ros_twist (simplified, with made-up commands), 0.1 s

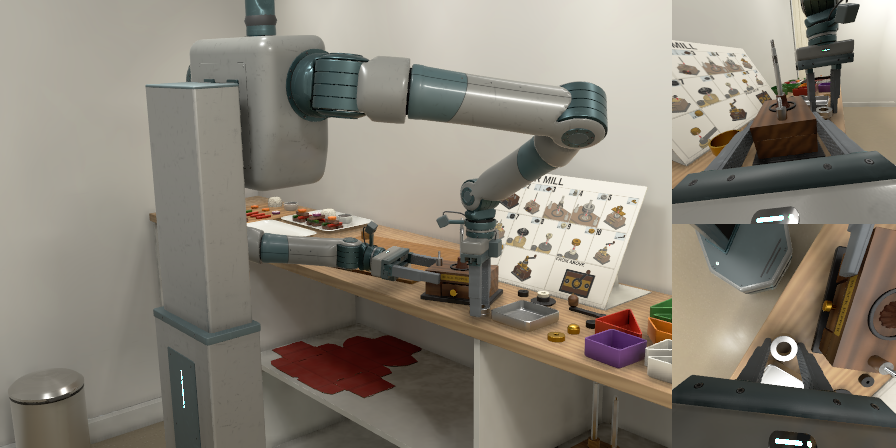R 441 -242 22, 0 0 -100, 91 41 0, 47. L 492 -78 58, 40 -91 -8, -92 -40 0, 100. Base. Camera -842 -1400 607, 59 78 -22, 79 -61 -3

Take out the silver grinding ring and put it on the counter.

right_twist: {linear: {x: 0.000, y: 0.000, z: 0.000}, angular: {x: 0.00, y: 0.00, z: 0.00}}
right_gripper: {position: 0.034}
left_twist: {linear: {x: 0.000, y: 0.000, z: 0.000}, angular: {x: 0.00, y: 0.00, z: 0.00}}
left_gripper: {position: 0.090}
cmd_vel: {linear: {x: 0.000, y: 0.000}, angular: {z: 0.00}}
